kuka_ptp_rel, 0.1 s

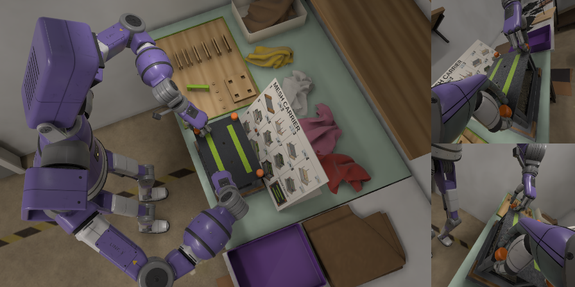R joints 76 46 -73 91 103 -68 -68, 432 -122 186, 0 0 -100, -22 97 0, 28, tips 15 25 125, 23 69 126, 6 68 125, -10 40 65. L joints 52 56 -64 134 32 -67 44, 363 109 186, -1 0 -100, -86 51 1, 28, tips 15 -25 125, 24 -68 125, 6 -68 126, -10 -40 65. Torso joints 504. Base. Camera 454 -413 1414, -2 35 -94, 100 -8 -5

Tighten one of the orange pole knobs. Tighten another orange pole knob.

R: PTP_REL {A1 1.91, A2 -3.72, A3 -1.94, A4 -5.04, A5 1.28, A6 -6.66, A7 -10.53}
R: GRIP(28.2)
L: PTP_REL {A1 -1.40, A2 -4.91, A3 -0.06, A4 0.07, A5 -6.21, A6 -10.65, A7 9.28}
L: GRIP(28.6)
SET_torso({t1 0.9})
